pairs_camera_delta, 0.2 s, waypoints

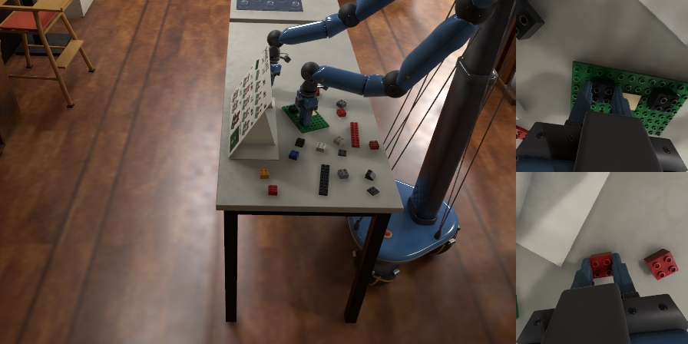R 32 -380 2171, -20 82 54, -68 -51 53, 31. L 192 -215 1986, -4 74 67, -40 -63 67, 30. Base. Camera 1203, 4 -74 -67

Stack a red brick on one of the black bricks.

R: position x=-1 y=+1 z=+1 rotation rx=+0.0 ry=+0.0 rz=-0.1 grip=-31 | L: position x=+0 y=+8 z=+8 rotation rx=+0.1 ry=+0.1 rz=-0.1 grip=-30 | base forward=+0 left=+0 turn_left=+0.0
